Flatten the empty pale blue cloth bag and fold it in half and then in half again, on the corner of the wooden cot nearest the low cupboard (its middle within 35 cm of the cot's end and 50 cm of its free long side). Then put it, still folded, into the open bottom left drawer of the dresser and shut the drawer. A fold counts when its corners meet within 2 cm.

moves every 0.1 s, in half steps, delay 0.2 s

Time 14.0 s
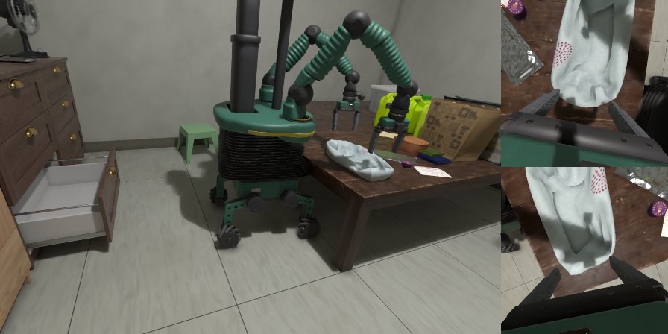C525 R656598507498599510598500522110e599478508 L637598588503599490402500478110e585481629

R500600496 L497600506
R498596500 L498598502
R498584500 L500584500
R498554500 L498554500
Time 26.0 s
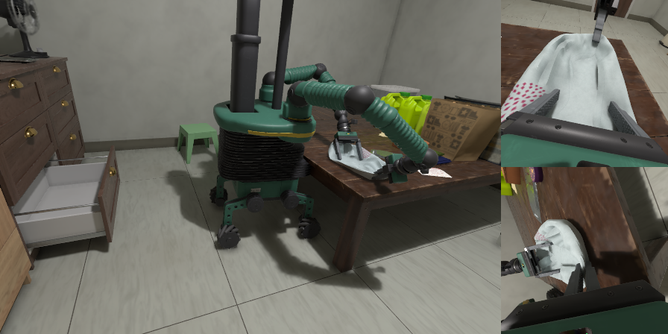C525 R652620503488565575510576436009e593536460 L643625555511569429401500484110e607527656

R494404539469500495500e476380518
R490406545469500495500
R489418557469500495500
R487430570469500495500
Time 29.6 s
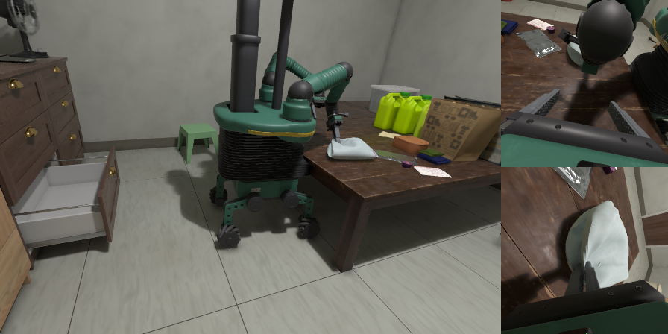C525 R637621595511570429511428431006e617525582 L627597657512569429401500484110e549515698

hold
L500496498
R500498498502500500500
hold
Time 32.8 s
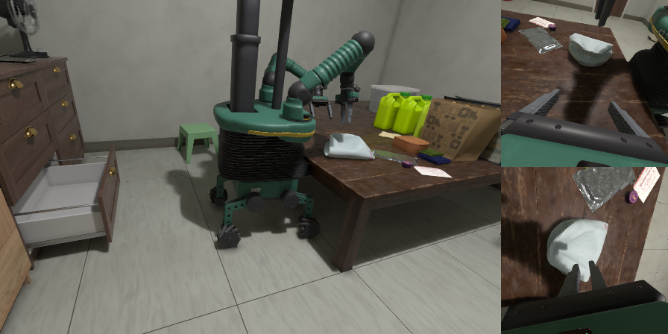C525 R639584583507595469567473431025e617488534 L627597660511569429401500484106e549516699

R510500441515468511540e488496417 L506490455506500501500
R512508437513468509540e484500417 L510488435510500501500
R510512435513468507540e480506418 L511486425512500501500
R510512435515466505528e478510414 L511484425510500501500
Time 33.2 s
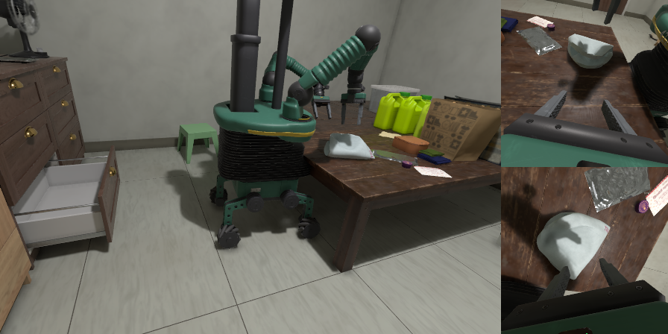C525 R641584571505598481583485447082e613486516 L628596651511572432401500484080e551511696

R510514435515466505500e477516412 L511484425510500501500
R510514435515466505500e476524414 L511486425510500501500
R510514435515466505500e474532416 L511486425510500501500
R508512435515468505500e472538418 L511484425510500501500
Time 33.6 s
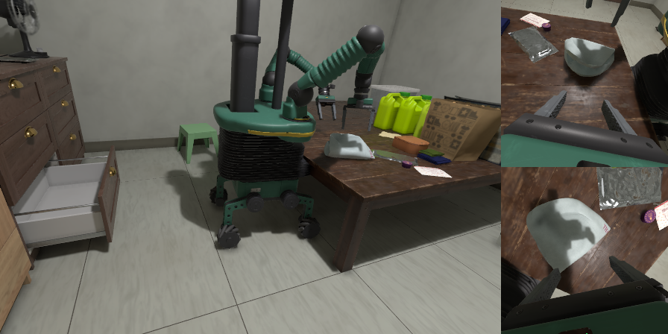C525 R643587558505600493595493468110e608489498 L631594635510578438401500484080e557502690

R508512437515468505500e472544420 L511484425510500501500
R508512437513466505500 L511486427510500501500
R510514435513466505500 L511486427510500501500
R508512439513468505500 L511486431510500501500
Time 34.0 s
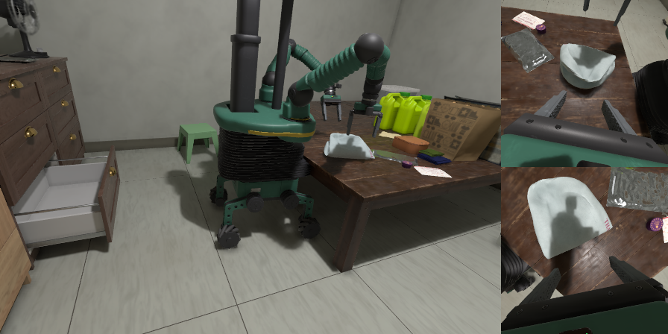C525 R645590544502600504600499492110e601498481 L633591620509582444401500484080e564494682

R504506461508480503500 L506490455
L500494484
hold
hold
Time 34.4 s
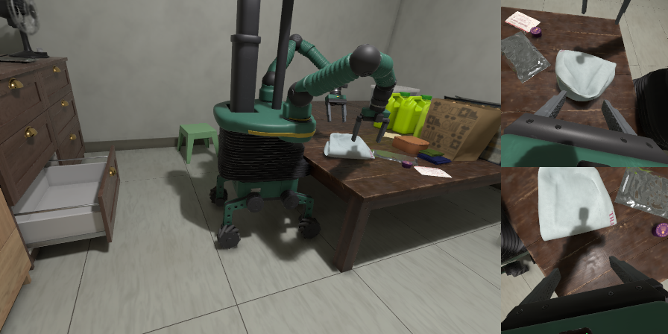C525 R646592536498599511600501507110e597504473 L635590610508585448401500484080e569490674

L500498502500500500500
hold
hold
L498496500
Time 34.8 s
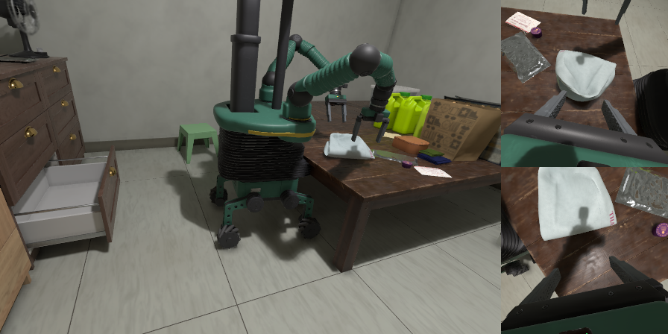C525 R646592536498599510600501507110e597504473 L635590610508585448401500484080e569490675

hold
R498496502 L496496502
hold
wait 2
R496512543e532502521 L510510483506504501500
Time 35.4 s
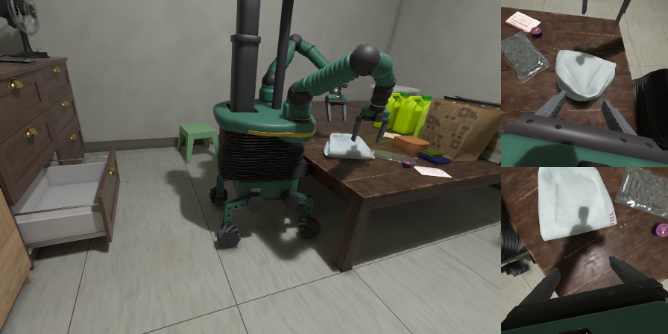C525 R646592536498599510600501507110e597504473 L634589610508585448401500484080e569490675

R492524587498500498500e565502548 L521522464512508501500
R492532607496500498500e579498569 L526528455514512501500
R492532601496502498500e576500575 L524528459514510501500
R492542583498502498500e565510566 L517542466512508501500
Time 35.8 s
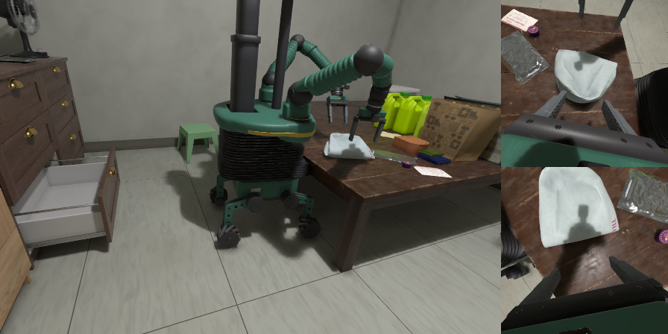C525 R646596548498600509600501507110e608504481 L637593605505588452401500488080e577491669

R494556561e553522551 L512562477510506499500
R497572530500500498500e543534532 L503584490
R499584510e536542517 L496596500
R500586500e531546511 L492596505
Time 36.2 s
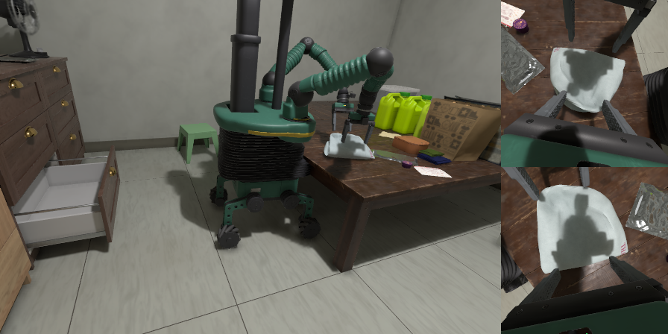C525 R645607563499600507600501506110e620508493 L641604599502591459400500494080e589496662

R500580496e525544510 L492586505
R500556496e517532506 L494556503
R498528498e508518501 L496522500502500500530
R498508498 L498470498
